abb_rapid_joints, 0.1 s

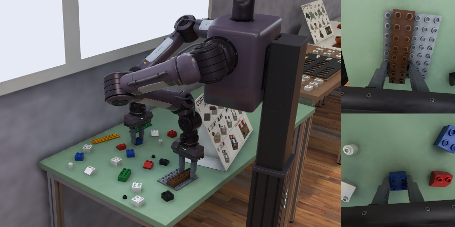R joints 85 15 -128 76 -51 4 -4, 497 -107 21, 0 0 -100, 38 93 0, 31. L joints 69 13 -122 118 -65 -35 88, 195 45 26, 0 0 -100, 97 -26 0, 41. Torso joints 800. Base. Camera -377 1435 917, 39 -83 -40, -90 -44 4
T_ROB_R: MoveAbsJ [85.4,15.2,-127.9,76.3,-50.8,4.1,-3.8], vmax, fine, tool0;
T_ROB_R: g_MoveTo 30.6;
T_ROB_L: MoveAbsJ [69.1,13.2,-122.4,118.2,-65.3,-35.3,88.1], vmax, fine, tool0;
T_ROB_L: g_MoveTo 40.7;
Set_torso [799.8];
Set_base [0.0,0.0,0.0];

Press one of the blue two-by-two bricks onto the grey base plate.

T_ROB_R: g_MoveTo 0.3;
T_ROB_L: MoveAbsJ [69.2,13.3,-122.4,118.3,-65.3,-35.2,88.2], vmax, fine, tool0;
Set_base [0.1,0.0,0.0];
